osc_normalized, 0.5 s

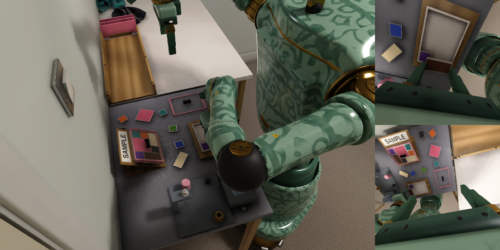R 433 -196 320, 0 0 -100, 0 -100 0, 110. L 338 23 61, 1 0 -100, -100 -5 -1, 58. Base. Camera 547 514 746, -14 -64 -76, -96 27 -5

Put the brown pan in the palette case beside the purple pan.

[0.000, 0.000, 0.000, 0.000, 0.000, 0.000, -1.00, -0.055, -0.013, -0.083, -0.005, 0.011, -0.081, 0.12, 0.000, 0.000, 0.000]
